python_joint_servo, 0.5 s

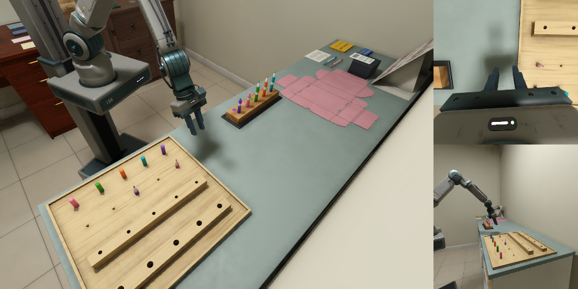R joints -14 36 -29 105 35 26 -23, 630 -89 122, 33 -8 -94, -24 -97 0, 28. Torso joints 517. Camera 942 -566 657, -30 61 -73, 89 46 2
arm.servo_j([-0.243, 0.631, -0.510, 1.834, 0.614, 0.452, -0.407])
arm.gripper.move(0.028)
torso.move(0.517)

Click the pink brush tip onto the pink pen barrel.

arm.servo_j([0.012, 0.666, -0.415, 1.852, 0.680, 0.386, -0.554])
